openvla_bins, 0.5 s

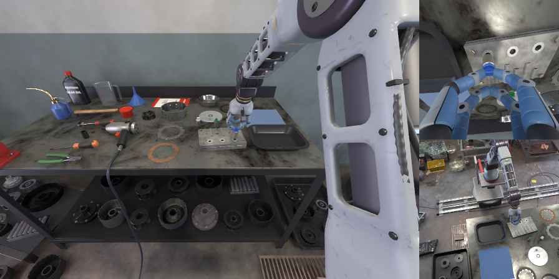R 122 -70 744, -5 57 82, -100 -4 -3, 8, tips 18 -11 146, 18 13 146, -18 6 146, -18 -4 146. Base. Camera 487, 0 -81 -59

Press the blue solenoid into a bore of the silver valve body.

128 136 133 128 128 128 1 128 128 128 128 128 128 128 128 128 128 128 128 128 128 128
